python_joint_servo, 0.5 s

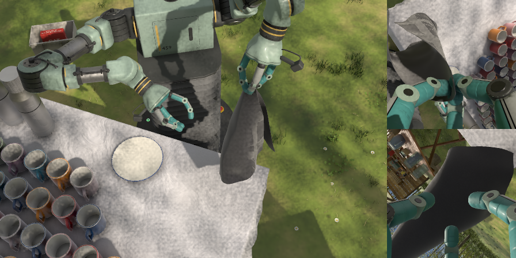R joints 107 45 -97 138 -151 58 121, 479 -31 258, 63 62 -47, -78 50 -38, 45, tips 0 -30 147, 27 15 147, -27 16 147. L joints 143 19 -125 50 -68 109 -28, 570 149 492, 27 -32 -91, 89 -28 36, 0, tips 0 6 144, -1 -8 143, -8 1 144. Torso joints 207. Camera 1193 -54 1278, -56 4 -83, 15 99 -5
right.servo_j([1.876, 0.792, -1.694, 2.417, -2.639, 1.016, 2.119])
right.gripper.move(0.045)
right.move_thumb(0.000, -0.030, 0.147)
right.move_index(0.027, 0.015, 0.147)
right.move_middle(-0.027, 0.016, 0.147)
left.servo_j([2.498, 0.328, -2.185, 0.879, -1.194, 1.894, -0.491])
left.gripper.move(0.000)
left.move_thumb(0.000, 0.006, 0.144)
left.move_index(-0.001, -0.008, 0.143)
left.move_middle(-0.008, 0.001, 0.144)
torso.move(0.207)

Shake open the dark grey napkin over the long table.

left.servo_j([2.498, 0.327, -2.185, 0.878, -1.194, 1.894, -0.490])
left.gripper.move(0.029)
left.move_thumb(0.000, -0.015, 0.129)
left.move_index(-0.023, 0.013, 0.118)
left.move_middle(0.023, 0.013, 0.119)
